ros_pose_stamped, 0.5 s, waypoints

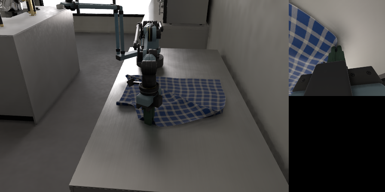R 447 -392 13, -1 2 -100, 32 -95 -2, 5. Camera 1011 -885 540, -67 56 -49, 64 77 0
pose: {position: {x: 0.4467, y: -0.3919, z: 0.0133}, orientation: {x: -0.987, y: -0.161, z: 0.002, w: 0.008}}
gripper: {position: 0.0045}

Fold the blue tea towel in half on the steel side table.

pose: {position: {x: 0.4456, y: -0.3871, z: 0.0233}, orientation: {x: -0.988, y: -0.157, z: -0.001, w: 0.004}}
gripper: {position: 0.0000}
